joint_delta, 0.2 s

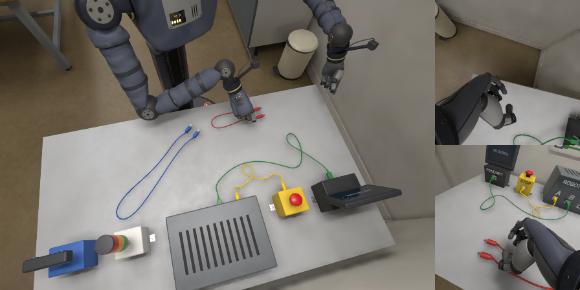R joints 24 5 -69 109 -10 -91 96, 406 115 46, 8 41 -91, 95 -30 -5, 17, tips 17 24 107, 17 68 108, 6 44 74, -10 40 67, -21 39 60. L joints 16 66 -22 105 57 -71 145, 539 405 107, 61 -51 -61, 14 -69 71, 14, tips 17 -27 106, 17 -68 108, 6 -44 74, -10 -40 66, -21 -40 59. Torso joints 780. Base. Camera 710 -274 826, -31 23 -92, 55 83 2

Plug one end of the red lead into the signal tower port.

R504460473430460500515497t500502499i500498499m500500500r500500499l500500500 L500499499500498501500499t500500500i500500500m500500500r500500500l500500500 T501 B500500500
